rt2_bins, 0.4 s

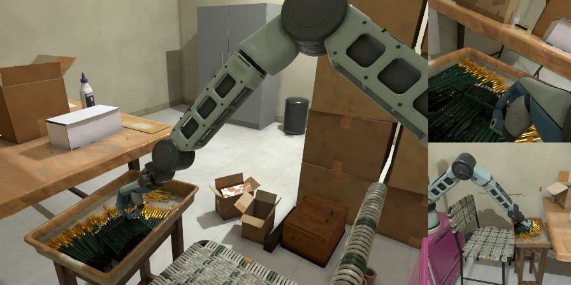R 994 100 616, -4 34 -94, 99 12 0, 0, tips 15 30 90, 16 44 91, 6 37 55, -8 35 49, -18 34 45. Camera 465 446 1069, 54 -75 -38, -81 -59 0

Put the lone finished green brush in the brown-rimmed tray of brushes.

0 128 128 125 128 128 128 255 128 128 128 128 128 128 128 128 128 128 128 128 128 128 128
